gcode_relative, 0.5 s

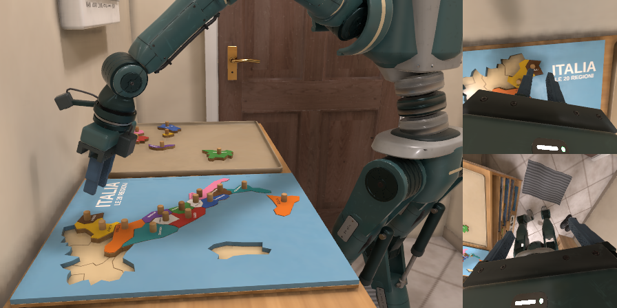R 331 -120 331, 0 0 -100, 0 -100 0, 110. L 107 798 83, 26 23 -94, 67 -75 0, 27. Base. Camera -607 1014 375, 77 -55 -32, -59 -81 0

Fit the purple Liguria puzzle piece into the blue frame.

T2 G91 G1 X16.1 Y-45.9 Z12.3 A-0.2 B0.6 C-13.8 S26.7
